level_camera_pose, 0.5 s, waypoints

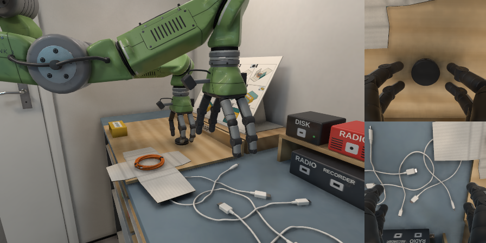R 83 161 451, 0 100 0, -40 0 91, 126, tips 18 -74 147, 18 74 147, -18 74 147, -18 -74 147. L -9 266 772, -1 100 0, -40 0 92, 68, tips 18 42 147, 18 -42 147, -18 -43 147, -18 43 147. Base. Camera 308, -1 27 96, 100 3 0
R521540363500600500460500591126t500500500i500500500m500500500r500500500 L498566443499600500460500592068t500500500i500500500m500500500r500500500 B500500500

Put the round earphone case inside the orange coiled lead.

L498570443500600500460500592049t500490499i500513498m500513498r500487498
